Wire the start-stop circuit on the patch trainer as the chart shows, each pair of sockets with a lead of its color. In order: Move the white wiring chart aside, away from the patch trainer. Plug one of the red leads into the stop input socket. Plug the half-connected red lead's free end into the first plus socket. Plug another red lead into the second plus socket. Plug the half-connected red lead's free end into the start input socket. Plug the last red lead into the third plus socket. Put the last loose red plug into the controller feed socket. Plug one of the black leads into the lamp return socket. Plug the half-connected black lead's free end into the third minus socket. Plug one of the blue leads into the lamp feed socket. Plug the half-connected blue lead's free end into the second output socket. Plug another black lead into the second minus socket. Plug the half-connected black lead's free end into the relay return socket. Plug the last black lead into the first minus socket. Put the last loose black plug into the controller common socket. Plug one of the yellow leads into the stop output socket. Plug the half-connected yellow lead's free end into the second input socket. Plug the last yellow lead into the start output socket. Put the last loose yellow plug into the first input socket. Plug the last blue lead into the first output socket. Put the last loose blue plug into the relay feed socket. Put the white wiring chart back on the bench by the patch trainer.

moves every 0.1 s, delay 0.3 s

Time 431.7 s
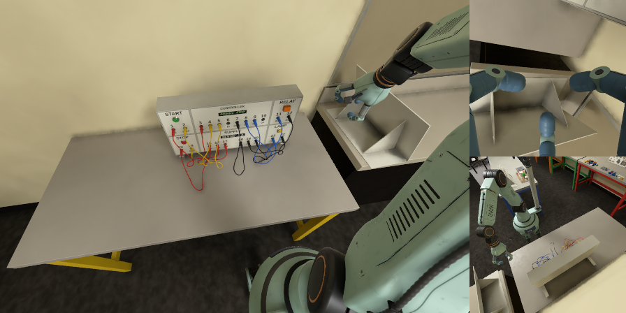C554 R599601373501591541504459591050t500467634i529516634m471516634e562511276 E491554

B500471500
B500473500
B500474500
B500477500
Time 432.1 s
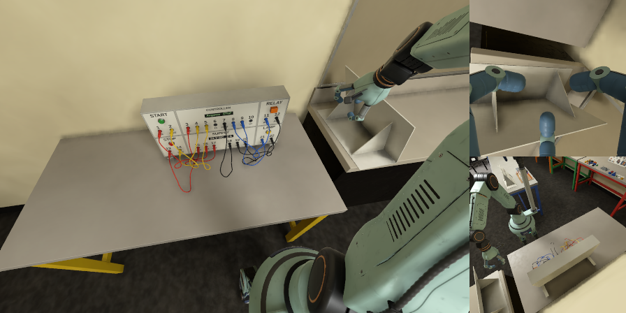C554 R599601373501591541504459591050t500467634i529516634m471516634e562511276 E491554

B500479500
B500480500
B500482500
B500484499
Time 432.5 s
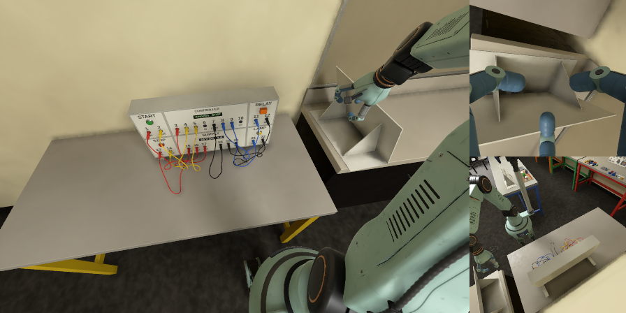C554 R599601373501591541504459591050t500467634i529516634m471516634e561511276 E491554

B500486499
B500488500
B500490500
B500492500
